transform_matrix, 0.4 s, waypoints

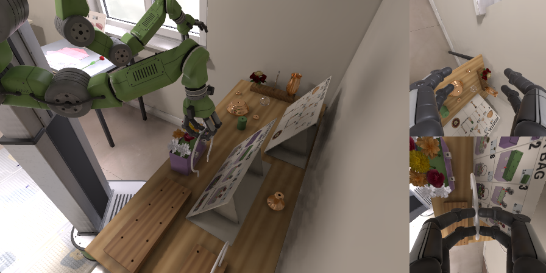R 528 -149 1043, 14 -8 -99, 86 -48 16, 1, tips 18 -10 129, 18 8 130, -18 8 130, -18 -9 130. L 514 533 1098, 53 41 -74, 58 46 67, 95, tips 18 56 147, 18 -55 147, -18 -55 147, -18 56 147. Base. Camera 507 -654 1535, 4 71 -70, 100 -3 2
right matrix: 0.484 0.864 0.136 0.528 0.875 -0.477 -0.085 -0.149 -0.008 0.160 -0.987 1.043; gripper: 0.001; thumb: 0.018 -0.010 0.129; index: 0.018 0.008 0.130; middle: -0.018 0.008 0.130; ring: -0.018 -0.009 0.130
left matrix: -0.618 0.585 0.525 0.514 0.786 0.460 0.413 0.533 0.000 0.668 -0.744 1.098; gripper: 0.095; thumb: 0.018 0.056 0.147; index: 0.018 -0.055 0.147; middle: -0.018 -0.055 0.147; ring: -0.018 0.056 0.147
base: 0.000 0.000 0.000

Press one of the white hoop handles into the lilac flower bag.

right matrix: 0.472 0.870 0.146 0.544 0.882 -0.466 -0.074 -0.051 0.004 0.164 -0.987 1.035; gripper: 0.000; thumb: 0.018 -0.003 0.125; index: 0.018 -0.004 0.123; middle: -0.018 -0.005 0.121; ring: -0.018 0.005 0.121
left matrix: -0.618 0.584 0.527 0.514 0.786 0.459 0.414 0.533 0.000 0.670 -0.742 1.097; index: 0.018 -0.056 0.147
